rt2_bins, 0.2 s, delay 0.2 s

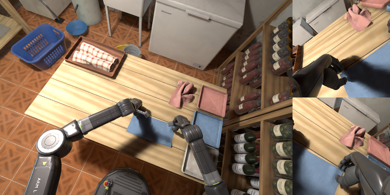R 618 -112 23, -20 14 -97, 98 4 -20, 22, tips 15 28 125, 21 65 125, 4 65 126, -13 65 122, -27 68 109. L 617 128 24, -21 -11 -97, -98 5 20, 22, tips 15 -28 125, 21 -65 126, 4 -65 125, -13 -66 121, -28 -68 109. Base. Camera 378 65 858, 39 5 -92, 34 -93 9

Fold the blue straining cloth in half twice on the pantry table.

0 137 127 129 127 117 128 195 128 128 128 128 128 128 128 128 128 128 128 128 128 128 128 137 128 129 128 119 128 197 128 128 128 128 128 128 128 128 128 128 128 128 128 128 128 128 128 128
